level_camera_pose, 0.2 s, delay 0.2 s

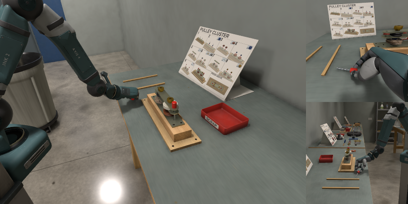R -133 483 869, 2 72 70, 100 0 -2, 3, tips 15 33 124, 16 58 125, 6 45 63. Base. Camera 505, -3 51 86, 100 7 0
R467621467502572570600500498003t500500500i500500500m500500500 B500500500

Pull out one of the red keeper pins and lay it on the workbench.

R467622468502572570600500498000t503524490i505476489
